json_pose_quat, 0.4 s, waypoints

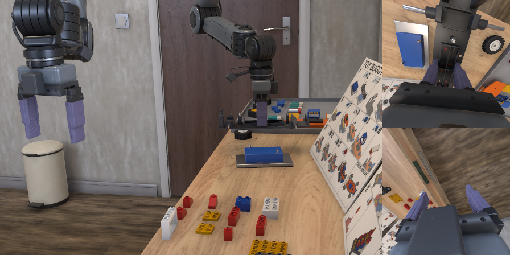R 359 -523 984, 0 0 -100, -94 -34 0, 94. L 271 164 853, 0 0 -100, -65 76 0, 38. Base. Camera 1164 -918 1207, -72 65 -25, 68 73 -5
{"right": {"position": [0.359, -0.523, 0.984], "rotation": [0.000, -0.819, 0.574, 0.000], "gripper": 0.094}, "left": {"position": [0.271, 0.164, 0.853], "rotation": [0.001, 0.343, -0.939, -0.002], "gripper": 0.038}, "base": [0.000, 0.000, 0.000]}

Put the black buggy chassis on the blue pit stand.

{"right": {"position": [0.359, -0.524, 0.984]}, "left": {"position": [0.276, 0.145, 0.851], "rotation": [0.002, 0.374, -0.927, -0.001], "gripper": 0.028}}
